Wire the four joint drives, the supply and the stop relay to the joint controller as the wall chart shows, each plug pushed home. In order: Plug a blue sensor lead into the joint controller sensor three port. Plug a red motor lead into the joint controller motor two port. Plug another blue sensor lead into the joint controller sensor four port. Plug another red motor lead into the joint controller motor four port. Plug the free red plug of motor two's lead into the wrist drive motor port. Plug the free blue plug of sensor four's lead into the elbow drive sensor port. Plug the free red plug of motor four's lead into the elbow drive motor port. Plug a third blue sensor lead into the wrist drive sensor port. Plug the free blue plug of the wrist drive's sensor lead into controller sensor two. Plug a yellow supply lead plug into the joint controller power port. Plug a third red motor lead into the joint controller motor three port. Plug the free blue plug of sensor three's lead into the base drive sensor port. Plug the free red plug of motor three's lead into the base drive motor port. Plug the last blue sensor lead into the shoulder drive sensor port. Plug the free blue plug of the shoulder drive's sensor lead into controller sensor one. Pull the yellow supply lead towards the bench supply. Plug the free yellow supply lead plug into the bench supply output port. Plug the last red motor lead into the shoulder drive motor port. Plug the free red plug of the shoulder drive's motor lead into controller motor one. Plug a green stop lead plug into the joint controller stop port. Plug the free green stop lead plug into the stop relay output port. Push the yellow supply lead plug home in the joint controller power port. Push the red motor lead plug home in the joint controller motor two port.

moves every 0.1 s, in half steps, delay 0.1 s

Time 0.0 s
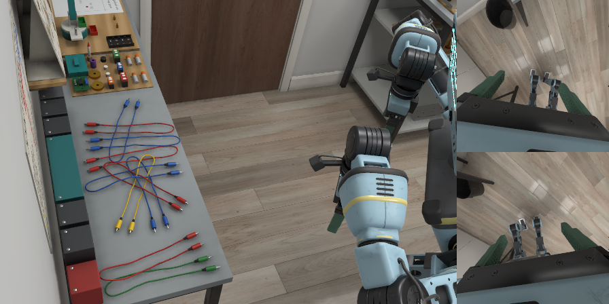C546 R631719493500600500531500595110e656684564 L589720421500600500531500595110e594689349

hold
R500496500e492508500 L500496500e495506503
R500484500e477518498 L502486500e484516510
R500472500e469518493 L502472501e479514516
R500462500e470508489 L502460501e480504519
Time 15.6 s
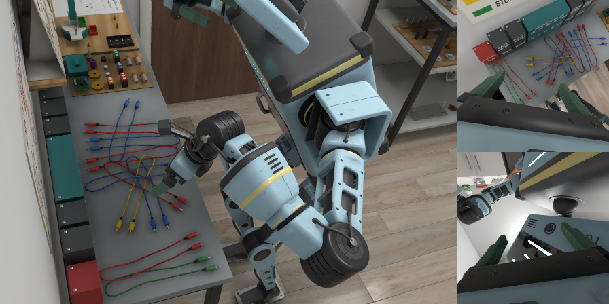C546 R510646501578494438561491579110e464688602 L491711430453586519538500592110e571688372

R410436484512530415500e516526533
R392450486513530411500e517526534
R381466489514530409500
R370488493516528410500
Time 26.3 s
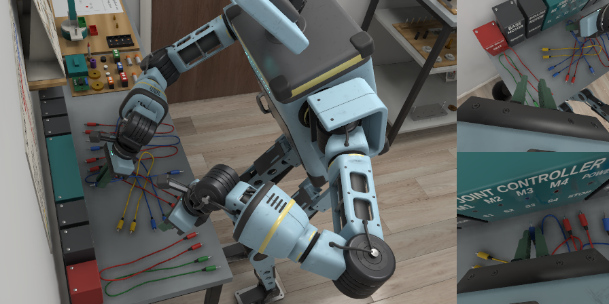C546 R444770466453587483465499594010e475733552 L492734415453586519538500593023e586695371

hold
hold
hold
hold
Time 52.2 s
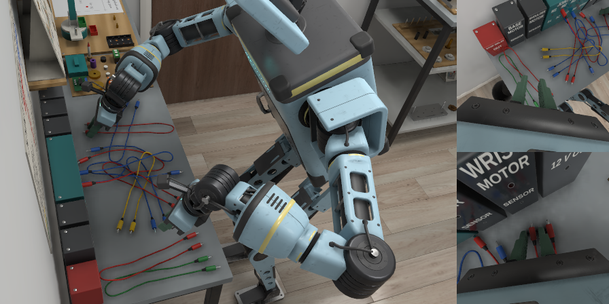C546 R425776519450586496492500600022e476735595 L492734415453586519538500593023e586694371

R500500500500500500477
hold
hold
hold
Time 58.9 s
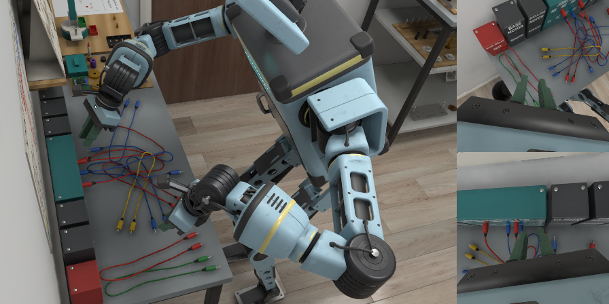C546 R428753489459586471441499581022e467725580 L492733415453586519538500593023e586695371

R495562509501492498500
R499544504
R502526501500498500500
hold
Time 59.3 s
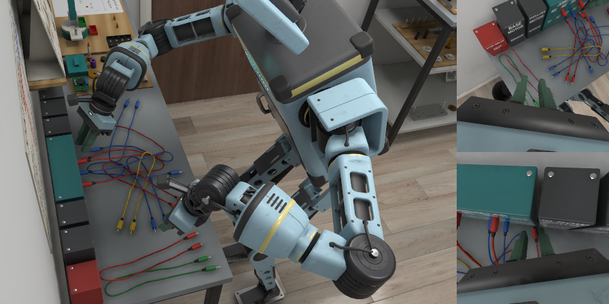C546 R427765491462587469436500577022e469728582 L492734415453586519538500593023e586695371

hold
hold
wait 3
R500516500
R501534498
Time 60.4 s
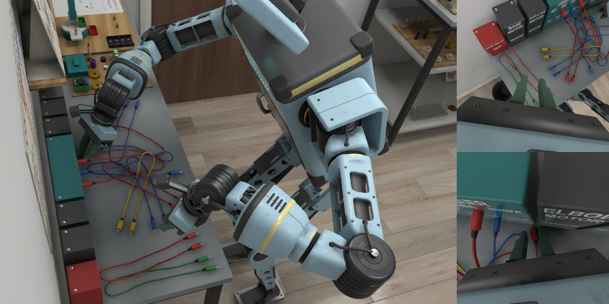C546 R427775490461586468436499576022e471732582 L492734415454586519538500593023e586695371

R500512500
hold
hold
R500500500500500500477
hold
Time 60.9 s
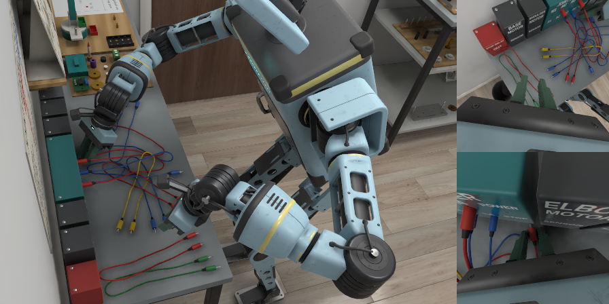C546 R427776490461586468436499576022e471732582 L492734415453586519538500593023e586695371

hold
hold
hold
hold
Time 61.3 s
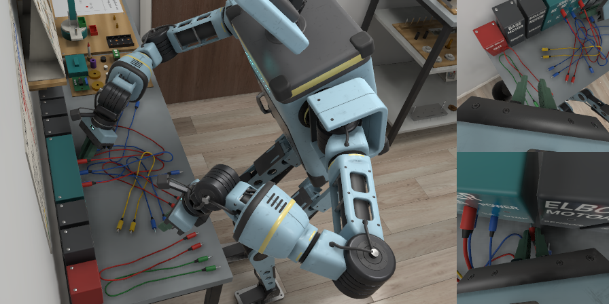C546 R427776490461586468435500576010e471732582 L492734415453586519538500593023e586695371

R500482500
R500464500500502500500
R500446500
R500436500
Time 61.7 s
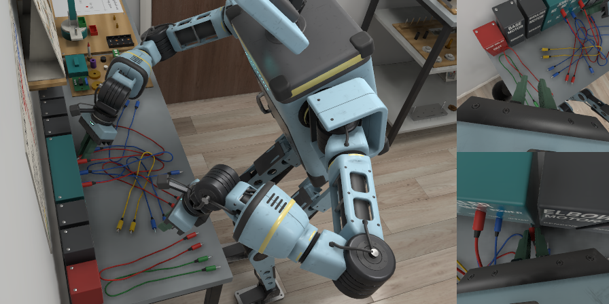C546 R427769491461586468436500577009e470730582 L492734415453586519538500593023e586695371

R499430502500502500500e481468499
R499432508500506500500e483468505
R502438537500512500500e491474524
R504450570500520500500
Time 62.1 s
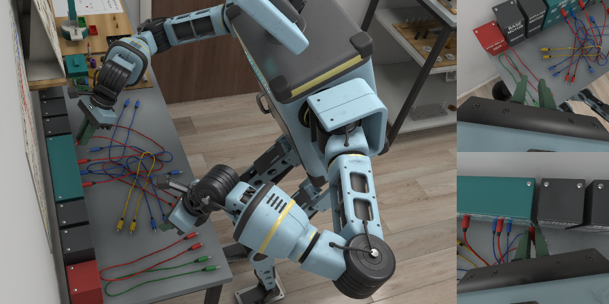C546 R427754494459586470440499580010e467724584 L492733415453586519538500593023e586695371

R503468597500528500500
R501486607500532500500
R491514595500530500500
R478534571500524500500
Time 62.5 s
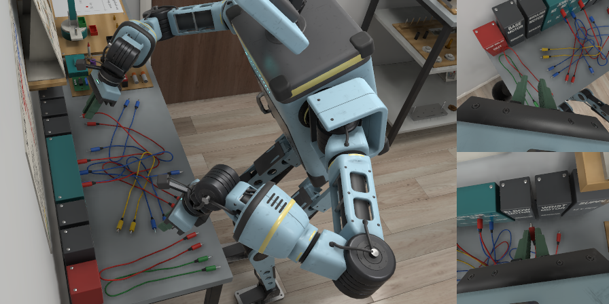C546 R426751515453586479459500591010e471723600 L492733415453586519538500593023e586695371

R475540533500514500500
R476534506500506500500
R486522497
hold
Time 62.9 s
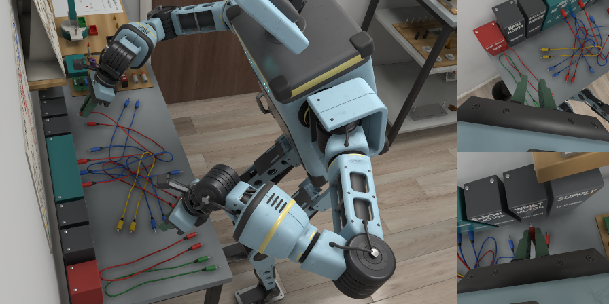C546 R422758519453586482465500594010e473725601 L492734415454586519538500593023e586695371

hold
hold
hold
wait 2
R491500501499502502500e497492501
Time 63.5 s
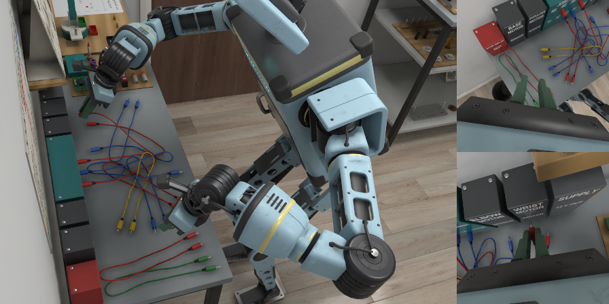C546 R422758519452586482465500594010e473725601 L492734415453586519538500593023e586695371

R483500500499502504500
R481500499499502504500
R484500498
R484498496499500502500
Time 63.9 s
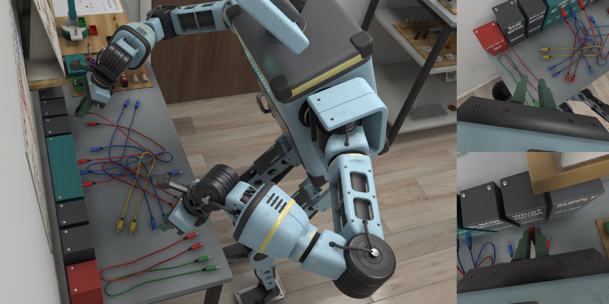C546 R418758519450585482467500594010e472724601 L492734415454586519538500593023e586694371

R487498495
R487500495
R487500495
R485500495499500502500
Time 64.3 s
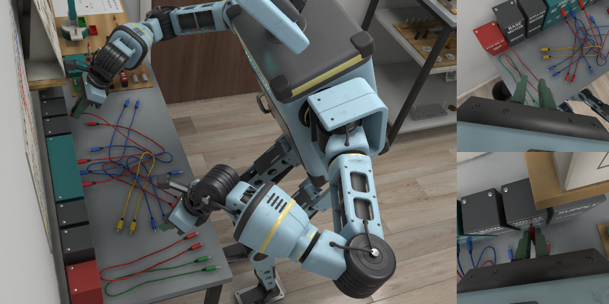C546 R416758518450585482466500594010e471724599 L492733415453586519538500593023e586694371

R483498494
R479498492499500504500
R477498492
R483498494
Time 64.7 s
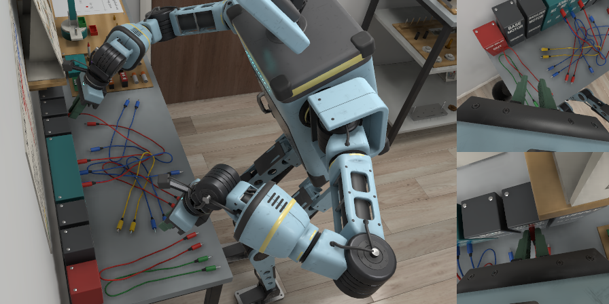C546 R414758518451585483466500594010e471724598 L492733415453586519538500593023e586694371

hold
hold
R494498498
R504500501499500504500
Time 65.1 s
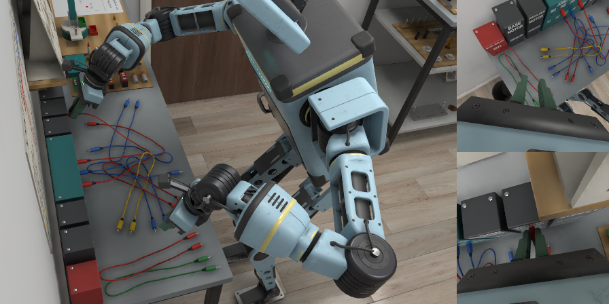C546 R414758518450585482466500594010e471724598 L492733415453586519538500593023e586694371

R506500502
hold
hold
hold
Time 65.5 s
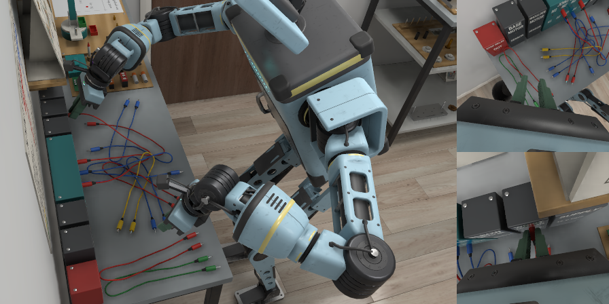C546 R414758518449584482466500594010e471725599 L492734415454586519538500593023e586694371

hold
R504500501501500498512
R502500501
R500498500
hold
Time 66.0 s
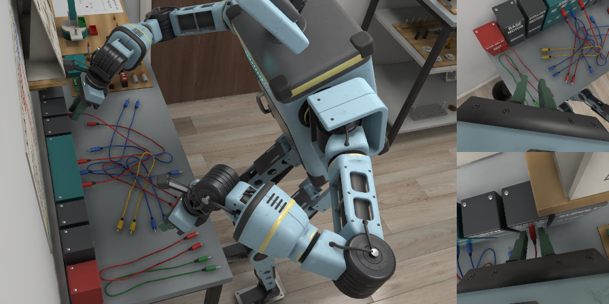C546 R415758518450584482466500594022e471725599 L492733415453586519538500593023e586694371

hold
hold
hold
R509484503
R522466504
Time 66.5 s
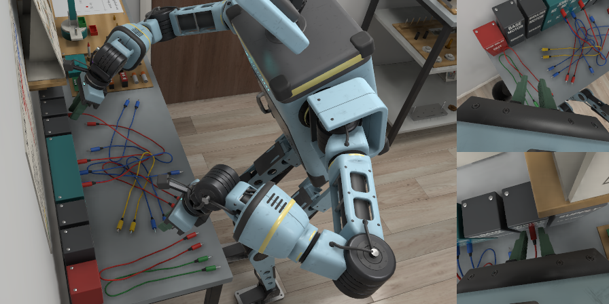C546 R415758518450585482466500594022e471724599 L492734415454586519538500593023e586694371

R540456489501498498500
R557458467
R561484439501494496500e486502457
R558518423502492494500e488514440
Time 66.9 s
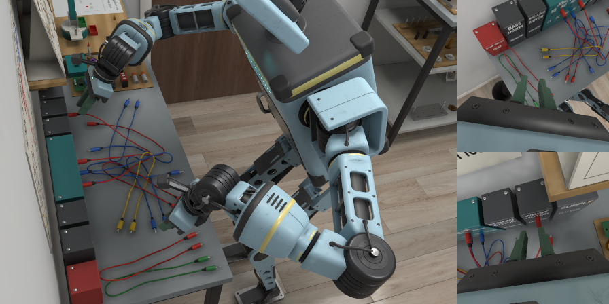C546 R425749514451585482465500594022e469723595 L492733415453586519538500593023e586694371

R542552438e501526451
R523570466501498498500
R509564486
R503550497500498500500
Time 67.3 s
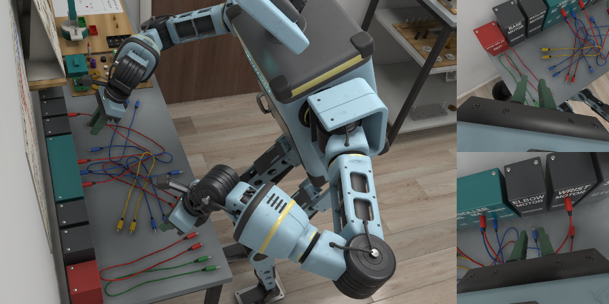C546 R433760502454587481462500592022e471729588 L492733415453586519538500593023e586694371

R500526500
hold
R500500500
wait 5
R500516500
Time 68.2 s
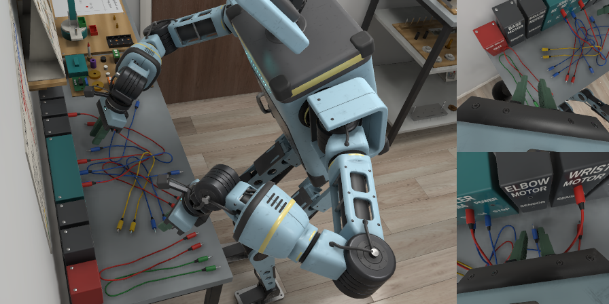C546 R433765502454586481461500592022e472731588 L492734415453586519538500593023e586694371

R500532500
R502540501
R502538501
R500530500
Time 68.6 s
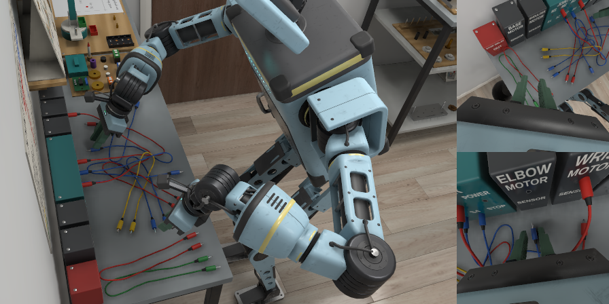C546 R433772502454587481461500592022e474734589 L492734415454586519538500593023e586694371

R500520500
R500510500
R500504500
hold
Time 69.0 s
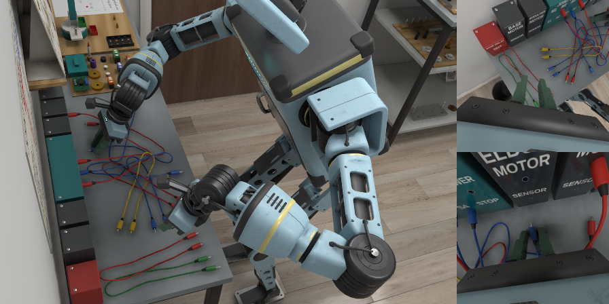C546 R433776502454586481461500592022e475735589 L492734415453586519538500593023e586694371

R500500500501500498477
hold
hold
hold
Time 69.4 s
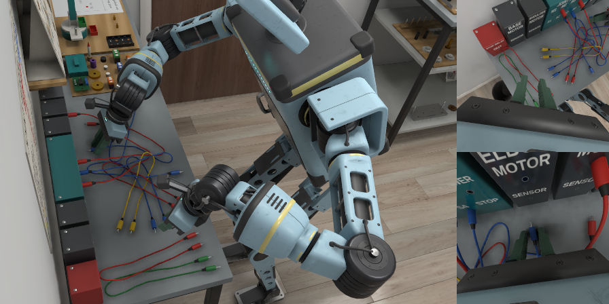C546 R433776502454587481461500592022e474735588 L492734415453586519538500593023e586694371

hold
hold
hold
hold
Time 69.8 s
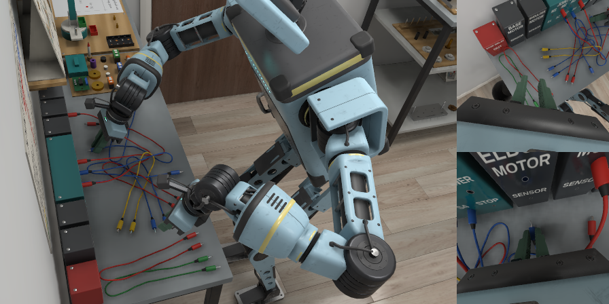C546 R433776502454587481461500592010e474735588 L492734415453586519538500593023e586694371

R500482500
R500460500e486482503
R500442500e482474502
R502434501500500500500e484474498
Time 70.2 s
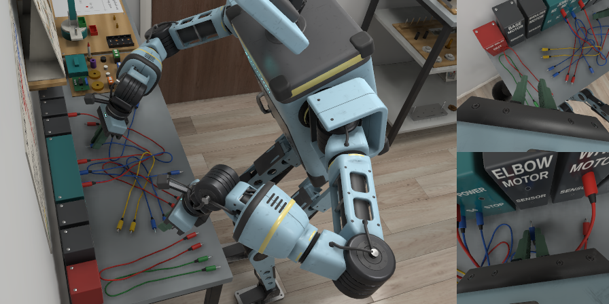C546 R433768502454587481461500592010e472732589 L492734415454586519538500593023e586695371

R500424500e483472494
R498430499500502500500e482474491
R490466498500506500500
R485510499500508500500
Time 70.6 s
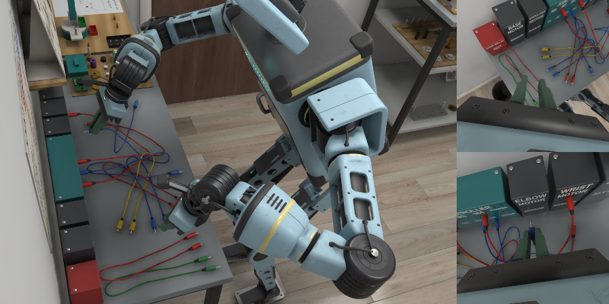C546 R432755502454587481463500593010e469727587 L492734415454586519538500593023e586695371

R485544499
R490562498
R494560500
R496544499
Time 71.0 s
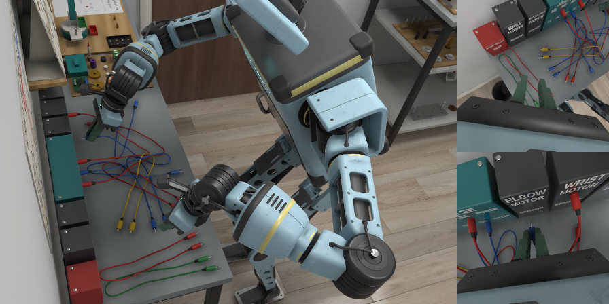C546 R430767502453587482465500594010e471731587 L492734415454586519538500593023e586695371

R498526499
hold
hold
hold
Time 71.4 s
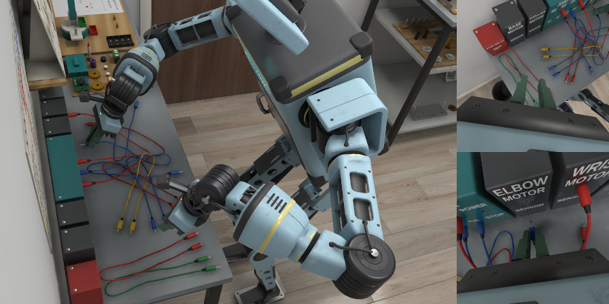C546 R429770502453586482465500594010e472732587 L492733415453586519538500593023e586695371

hold
hold
hold
hold
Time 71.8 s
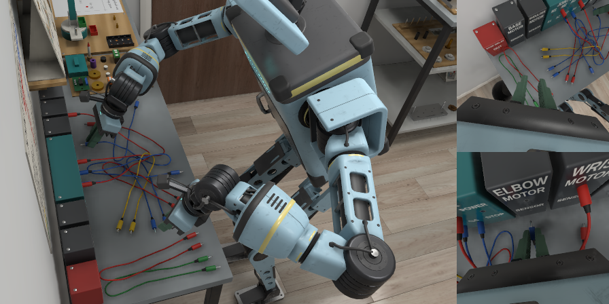C546 R429770502453586482465500594010e472732587 L492734415453586519538500593023e586695371

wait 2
R491498501
R482498502
R481498499501500498500
R482498498
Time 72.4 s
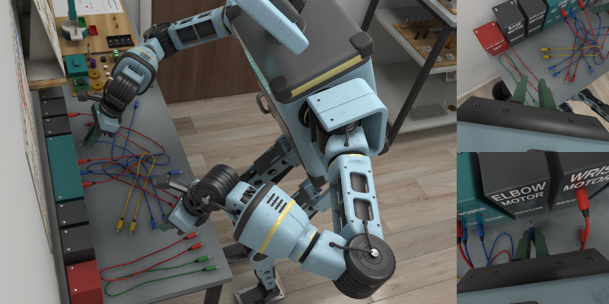C546 R427770502453587482465500594010e472732586 L492734415453586519538500593023e586695371

R484498496
R485500495
R485500495
R487500495499500502500e496490494
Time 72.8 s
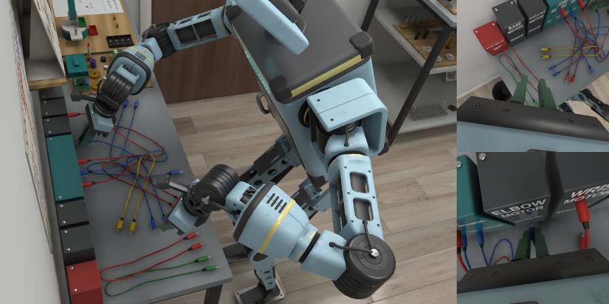C546 R424769501454587483465500594010e471731584 L492734415453586519538500593023e586695371

R483500494e495490496
R481500495
R479498494
R475498493499500504500
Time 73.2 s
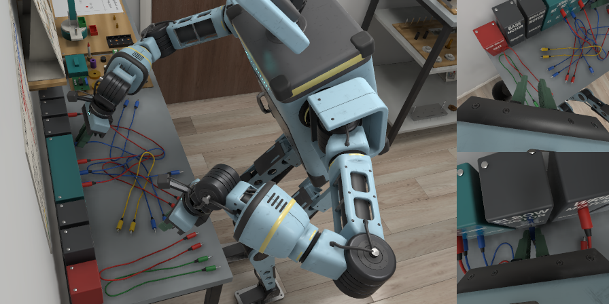C546 R422769500454587483465500594010e470730583 L492733415453586519538500593023e586695371

hold
hold
hold
R494498500
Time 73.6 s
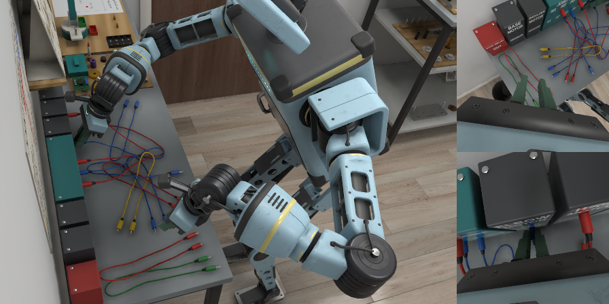C546 R421769500455587483464500593010e470730583 L492733415453586519538500593023e586694371

R503500503499500504500
R506500502
hold
hold
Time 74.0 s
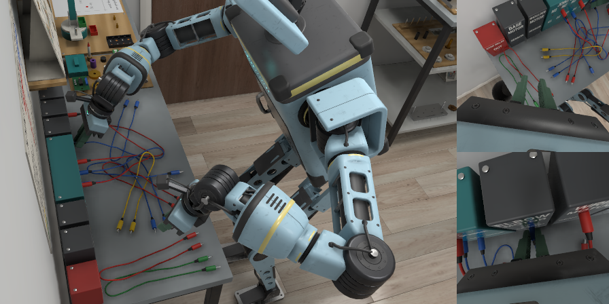C546 R421770500453586482464500593010e470730584 L492734415454586519538500593023e586694371

hold
hold
R504498501501500498512
R502498501
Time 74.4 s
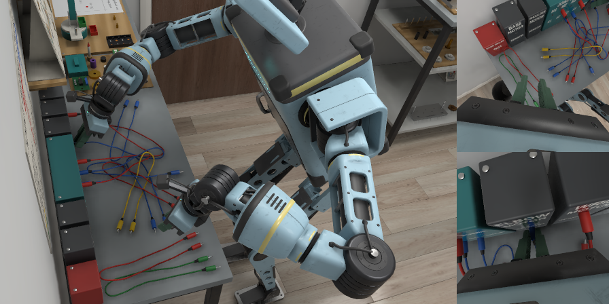C546 R421770500453587482464500593016e470730584 L492734415454586519538500593023e586694371

hold
hold
hold
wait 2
R508484503
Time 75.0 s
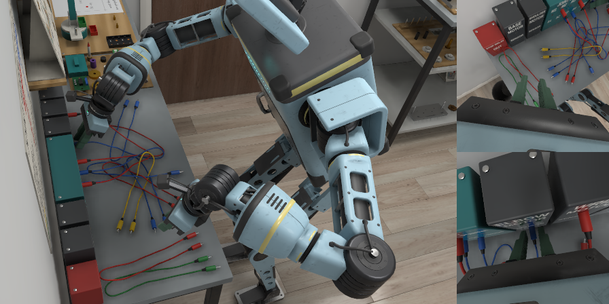C546 R421769500454587482465500593022e470730584 L492734415454586519538500593023e586694371

R515466505
R522450510
R528440512
R529434513
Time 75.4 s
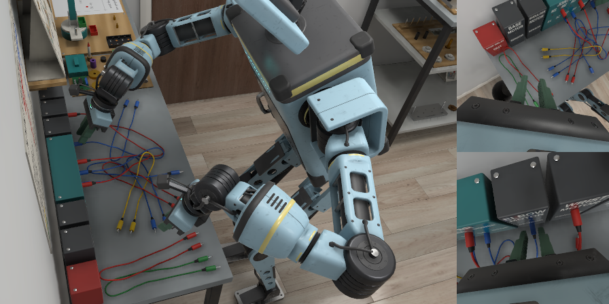C546 R425761502453587482464500593022e469727586 L492734415453586519538500593023e586694371

R527438518500502500500
R512454549500510500500e497478537
R496474582500518500500e507482562
R481502599500524500500e518492573
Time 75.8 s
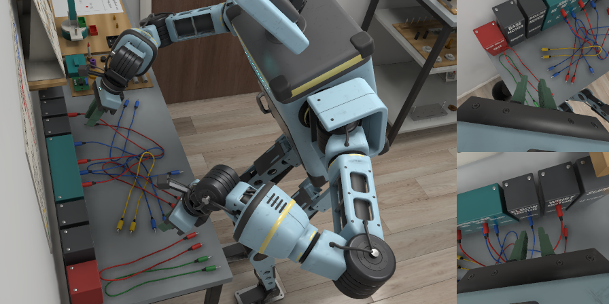C546 R429749510452586485469500595022e469723594 L492734415453586519538500593023e586695371

R478530596500524500500e526502569
R482554566500516500500e526512550
R490566533500508500500
R495562513502504501500
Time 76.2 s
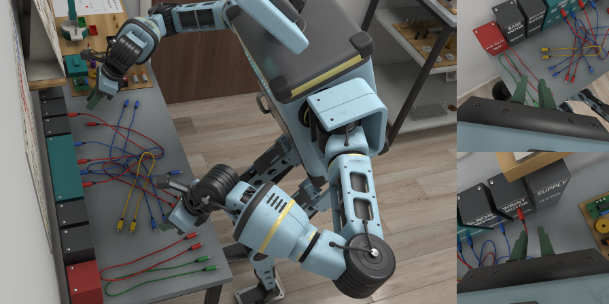C546 R425757527451586491483500599022e474725605 L492733415453586519538500593023e586695371

R499546504
R500524500
hold
R500500500
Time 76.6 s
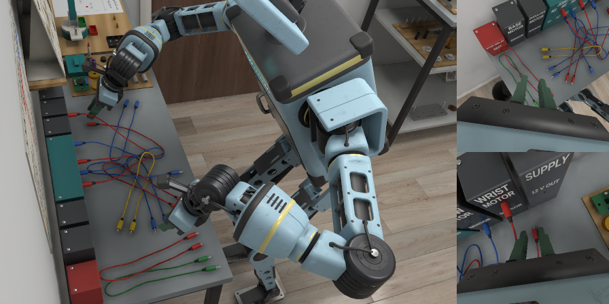C546 R425765528450586492484500599022e476728606 L492734415453586519538500593023e586695371

hold
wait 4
R500516500500502500494
R500532500
R502540501
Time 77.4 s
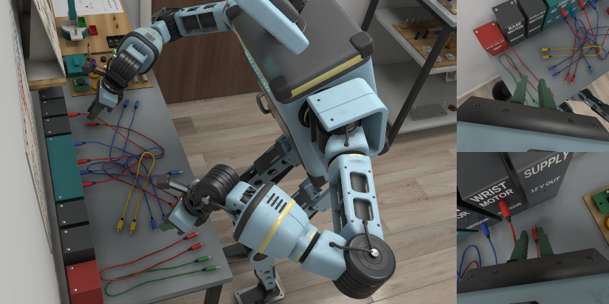C546 R425769528450586493485500599016e477729605 L492734415453586519538500593023e586695371

R500540500
R500530500
R502522501
R500512500
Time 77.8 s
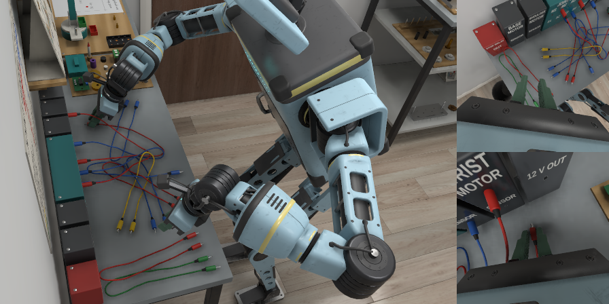C546 R425776528450586493485500599016e478732605 L492734415454586519538500593023e586695371

hold
hold
R500500500499500497483
hold
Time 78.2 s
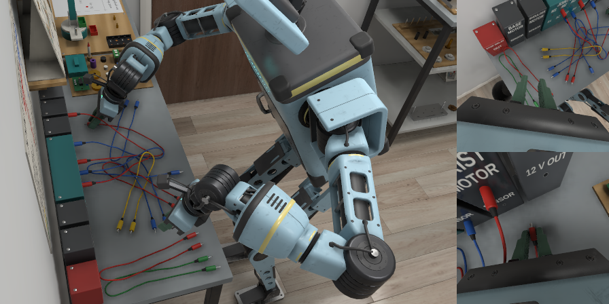C546 R425776528451587493485500599011e478732605 L492734415453586519538500593023e586695371

R500500500500500500500
hold
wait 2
R500482500
R500464500e490482503
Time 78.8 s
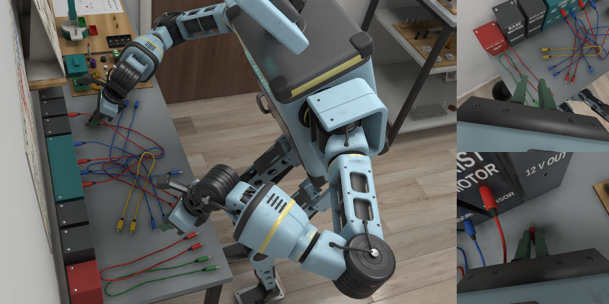C546 R425776528451587493485500599010e478732605 L492734415454586519538500593023e586695371

R500448500e486476503
R500440500e487476502
R500432500
R502432494500498500500
